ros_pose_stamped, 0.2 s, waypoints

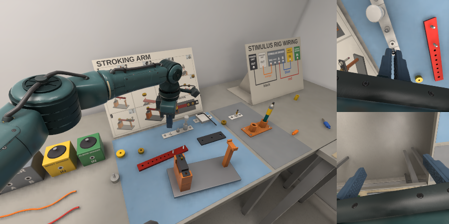R 179 -397 1083, -1 0 -100, 91 43 0, 110. L 552 -57 914, 1 -1 -100, -97 24 -1, 7. Base. Head -6 37. Camera 116 -9 1303, 79 -8 -61, -10 -100 0
right_pose: {position: {x: 0.1795, y: -0.3970, z: 1.0828}, orientation: {x: -0.536, y: -0.844, z: 0.000, w: 0.003}}
right_gripper: {position: 0.1100}
left_pose: {position: {x: 0.5523, y: -0.0574, z: 0.9144}, orientation: {x: -0.618, y: 0.786, z: -0.008, w: 0.002}}
left_gripper: {position: 0.0066}
base: {forward: 0.0000, left: 0.0000, turn_left: 0.000}
head: {pan: -0.100, tilt: 0.650}

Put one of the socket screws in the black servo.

right_pose: {position: {x: 0.1792, y: -0.3969, z: 1.0827}, orientation: {x: -0.536, y: -0.844, z: 0.000, w: 0.003}}
left_pose: {position: {x: 0.5322, y: -0.0584, z: 0.9644}, orientation: {x: -0.506, y: 0.862, z: -0.005, w: -0.003}}
left_gripper: {position: 0.0000}
base: {forward: -0.0001, left: -0.0001, turn_left: 0.000}
head: {pan: -0.101, tilt: 0.650}
